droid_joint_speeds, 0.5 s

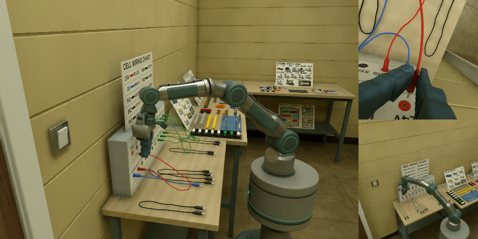R joints -37 43 50 7 79 28, 589 455 198, 4 18 -98, -14 98 17, 9. Torso joints 28. Base. Camera 125 1365 716, 30 -89 -34, -95 -32 0

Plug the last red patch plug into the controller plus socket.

[0.00, 0.03, -0.06, 0.00, 0.03, 0.00, 0.94, 0.000, 0.000, 0.000, 0.000]
